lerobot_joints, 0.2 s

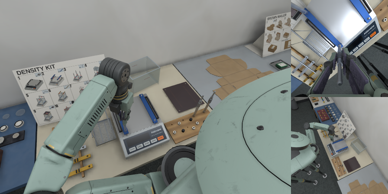R joints -73 108 56 127 55 104 -5, 529 18 1010, 0 1 -100, -86 -52 0, 14. Torso joints 604. Base. Camera 207 156 1542, 51 -40 -76, -60 -80 1
{"j1.pos": -72.9, "j2.pos": 107.5, "j3.pos": 56.3, "j4.pos": 127.2, "j5.pos": 54.8, "j6.pos": 104.2, "j7.pos": -5.3, "grip.pos": 12, "t1.pos": 604.2, "forward.pos": 0.0, "left.pos": 0.0, "turn_left.pos": 0.0}

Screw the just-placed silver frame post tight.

{"j1.pos": -72.5, "j2.pos": 107.2, "j3.pos": 56.2, "j4.pos": 127.0, "j5.pos": 54.8, "j6.pos": 104.2, "j7.pos": 23.0, "grip.pos": 6, "t1.pos": 604.1, "forward.pos": 0.0, "left.pos": -0.1, "turn_left.pos": 0.0}
